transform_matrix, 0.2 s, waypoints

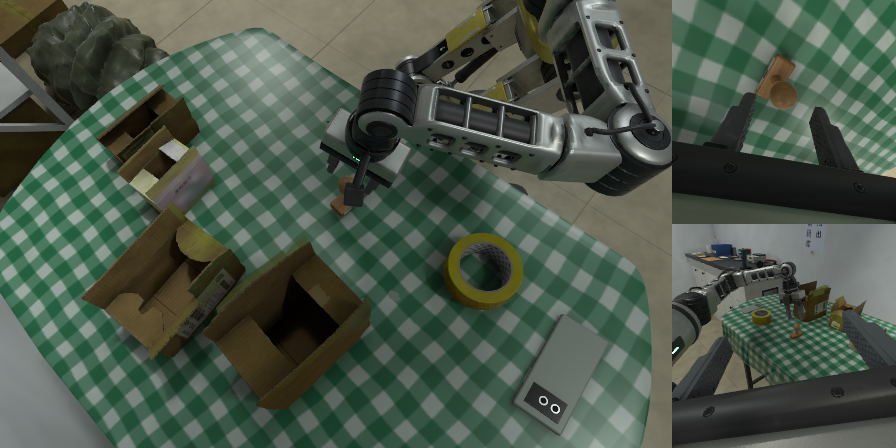R 346 -105 364, -4 100 -7, 97 6 24, 110. L 380 441 104, 20 -14 -97, 81 -53 24, 55. Camera 391 784 718, 3 -40 -92, -100 8 -6
right matrix: -0.241 0.970 -0.041 0.346 0.057 0.057 0.997 -0.105 0.969 0.238 -0.069 0.364; gripper: 0.110
left matrix: 0.547 0.812 0.203 0.380 0.837 -0.530 -0.136 0.441 -0.003 0.244 -0.970 0.104; gripper: 0.055

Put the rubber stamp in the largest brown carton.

left matrix: 0.547 0.811 0.206 0.386 0.837 -0.530 -0.136 0.438 -0.001 0.246 -0.969 0.080
